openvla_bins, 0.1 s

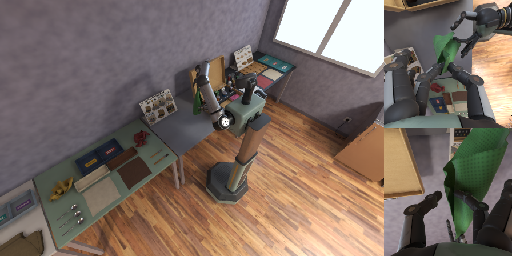R 128 -262 1944, -75 -39 53, -65 58 -49, 23, tips 0 -21 145, 23 102 129, 0 20 147, -23 103 129. L 71 -389 1800, 2 65 76, 47 67 -58, 0, tips 0 7 144, 23 -77 145, 0 -6 148, -23 -78 145. Base. Camera 1618, -1 -65 -76

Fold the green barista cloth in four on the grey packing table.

125 125 130 128 128 128 47 128 128 128 128 128 128 128 128 128 128 128 128 128 128 128 128 128 128 0 128 128 128 128 128 128 128 128 128 128 128 128 128 128 128
